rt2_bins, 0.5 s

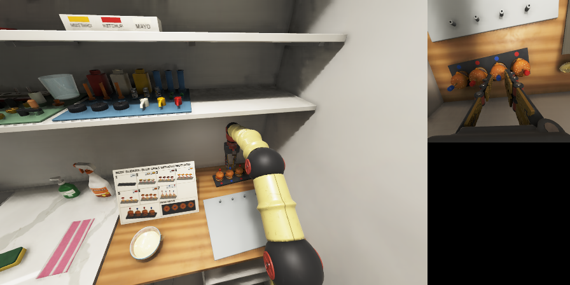R 771 48 124, -3 -1 -100, -7 100 -1, 30. Base. Camera 71 189 807, 82 -3 -57, -4 -100 0

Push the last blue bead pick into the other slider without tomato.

0 49 118 143 129 125 126 197 128 128 128
